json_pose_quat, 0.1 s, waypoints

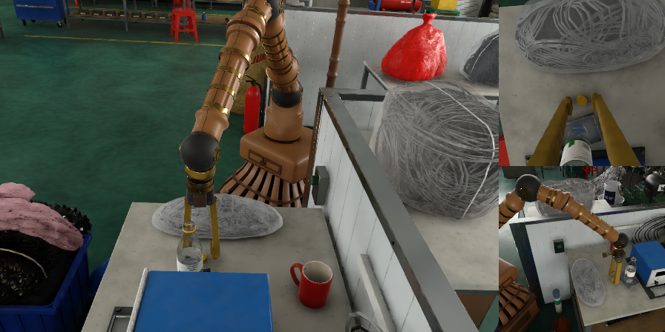R 921 440 797, 0 0 -100, -75 66 0, 52. Camera 1471 1098 1587, -64 -58 -51, -69 72 5
{"arm": {"position": [0.921, 0.440, 0.797], "rotation": [0.000, 0.410, -0.912, -0.002], "gripper": 0.052}}

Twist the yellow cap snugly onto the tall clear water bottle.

{"arm": {"position": [0.921, 0.440, 0.790], "rotation": [-0.001, 0.409, -0.912, -0.002]}}
